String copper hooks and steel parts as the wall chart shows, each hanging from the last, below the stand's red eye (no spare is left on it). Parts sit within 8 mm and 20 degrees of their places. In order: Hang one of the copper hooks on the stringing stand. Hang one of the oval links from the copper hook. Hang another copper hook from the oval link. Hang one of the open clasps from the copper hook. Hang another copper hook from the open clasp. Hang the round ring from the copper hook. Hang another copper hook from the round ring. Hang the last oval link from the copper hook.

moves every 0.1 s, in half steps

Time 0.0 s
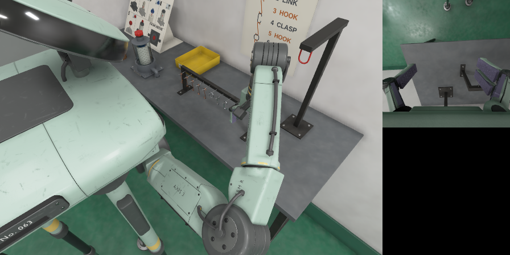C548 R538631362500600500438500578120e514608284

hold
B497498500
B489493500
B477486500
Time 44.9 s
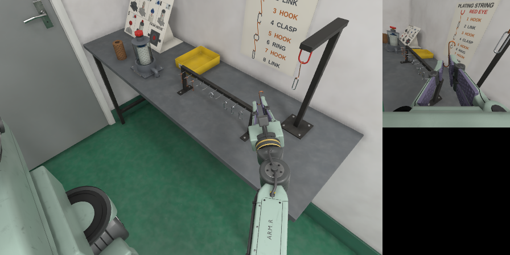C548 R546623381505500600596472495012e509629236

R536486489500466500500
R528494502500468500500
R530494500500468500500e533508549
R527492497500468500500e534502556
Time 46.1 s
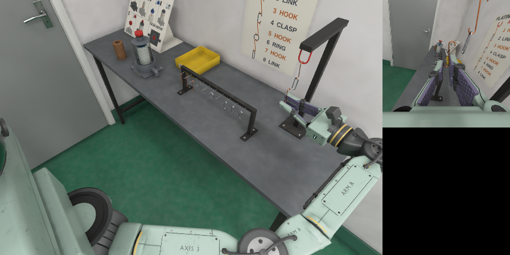C548 R565618377439500579576472559012e527630279

hold
hold
hold
R504502504
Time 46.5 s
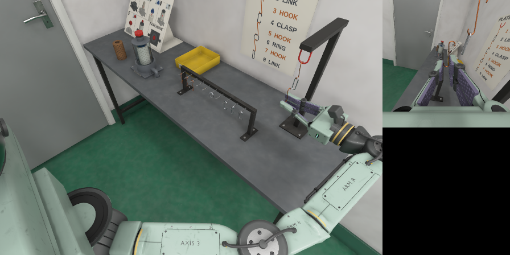C548 R565618377436500577574472561012e528630283

R507502507
R509504510
R509504510
R511502509
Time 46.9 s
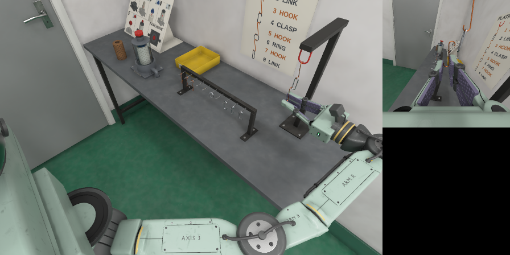C548 R567619379436500577574472561012e528630287

R511500509e500490521
R511500509
R511500509
R508508506
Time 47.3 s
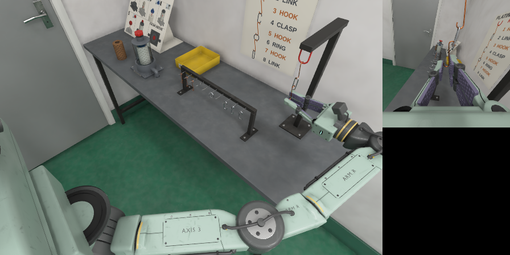C548 R570619381436500577574472561012e528628293

R503508503
R500510500
R500510500
hold
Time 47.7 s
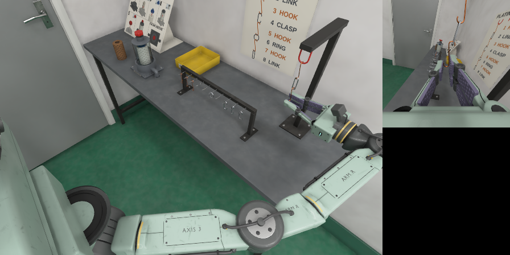C548 R570621381436500577574472561012e528629293

hold
hold
R500504500
R501508499
hold
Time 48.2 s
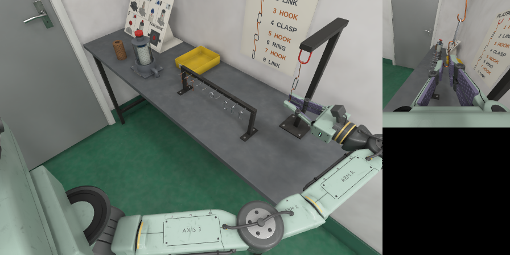C548 R570622381436500577574472561012e528630293

hold
hold
hold
R500502500500500500514
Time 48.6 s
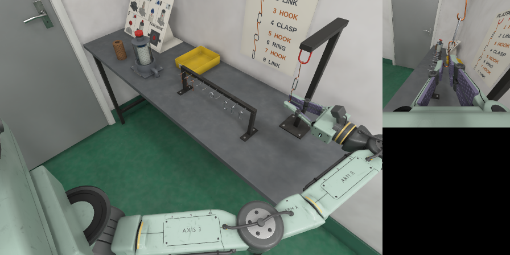C548 R570622381436500577574472561012e528630293

hold
hold
R500498500
hold
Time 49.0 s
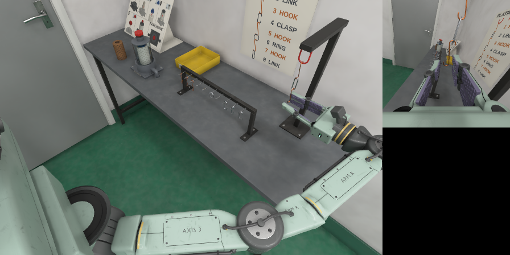C548 R570622381436500577574472561026e528630293

hold
hold
R504500496
R508500491
R511500488
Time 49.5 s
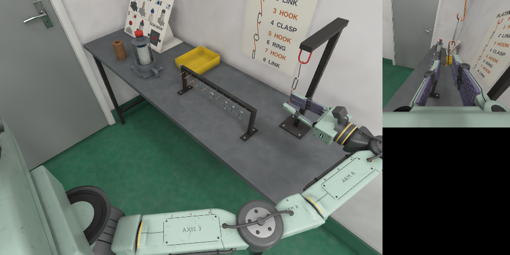C548 R571622380436500577574472561026e528630294

R511500488
R511500488
R511500488
R505500488497508505500
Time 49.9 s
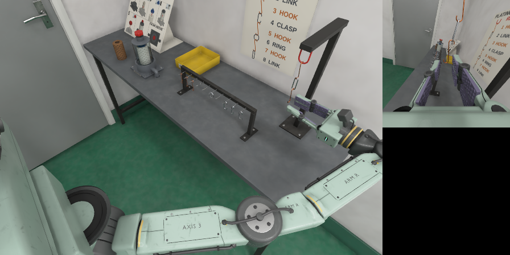C548 R573622377436500577574472561026e528630296

R499500487494516508500
R500500482492520509500
R498500483494522511500
R498500483494522511500
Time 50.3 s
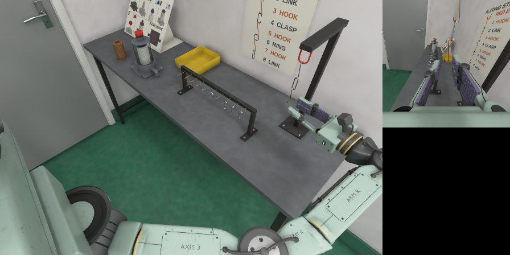C548 R573622375447500585583480552026e527631278

R499500484494520511500
R501500489495512507500
hold
hold
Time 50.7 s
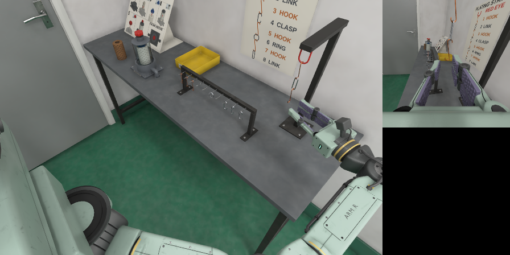C548 R573622372455500589588486545026e525632268

hold
R487504501500514500500e483496451
R472508501499528501500
R462510497500534503500
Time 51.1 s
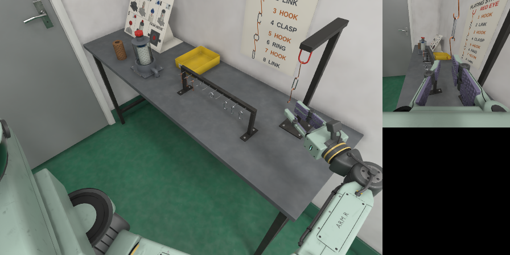C548 R570623373463500593592487536026e522632259

R460506498500536503500
R462510497500534503500
R462512497500534503500
R463512495500534503500
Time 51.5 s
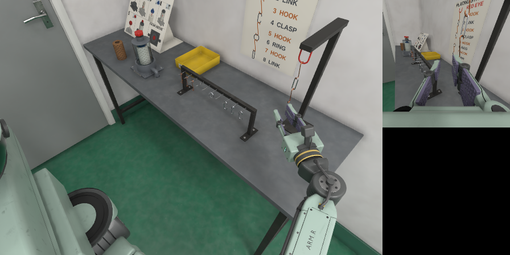C548 R561625372491500600599489509026e513632242

R465510497500536503500
R465510497500534503500
R465510497500532503500
R466512498500534503500
